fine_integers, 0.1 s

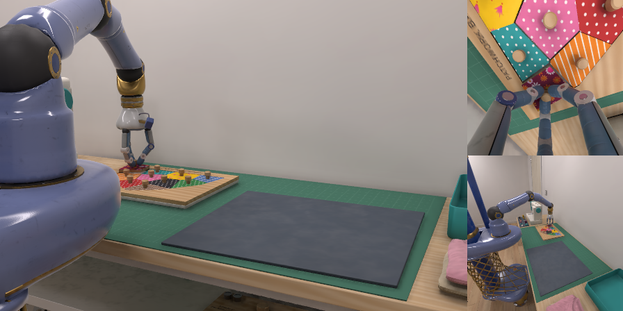R 631 248 45, 1 0 -100, -58 81 -1, 9, tips 0 -11 146, 11 7 146, -12 7 146. Base. Camera -479 -627 346, 87 45 -20, 46 -89 -1
63120,24803,4500,-9549,29852,-50,940,0,-1079,14589,1124,719,14573,-1223,673,14584,0,0,0

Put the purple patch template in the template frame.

63045,24766,4368,-9730,29786,-108,0,0,391,13786,-855,-208,13283,613,-385,13383,1,2,0
